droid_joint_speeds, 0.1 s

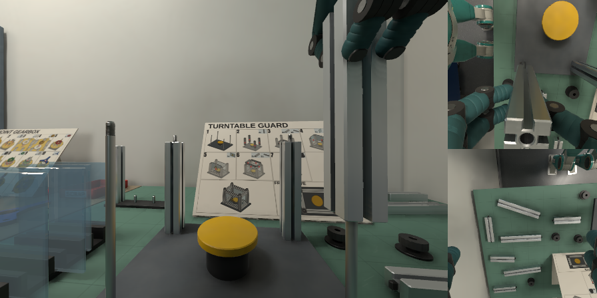R joints 43 145 -2 81 -38 115 95, 305 -433 429, 0 0 -100, 0 100 0, 126, tips 0 -75 146, 12 74 147, -12 74 147. L joints 151 34 -84 98 -49 84 93, 323 -85 252, -1 0 -100, 100 1 -1, 16, tips 0 17 144, 12 -17 146, -12 -17 145. Torso joints 420. Base. Head 6 0. Camera 191 9 174, 100 10 0, 10 -100 0

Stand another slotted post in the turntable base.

[0.00, 0.00, 0.00, 0.00, 0.00, 0.00, 0.00, 0.00, 0.000, 0.000, 0.000, 0.000, 0.000, 0.000, 0.000, 0.000, 0.000, -0.03, -0.01, -0.02, 0.06, -0.04, -0.06, 0.03, 0.99, 0.000, 0.000, 0.000, 0.000, 0.000, 0.000, 0.000, 0.000, 0.000, 0.000, 0.000, 0.000, 0.00, 0.00, 0.00]
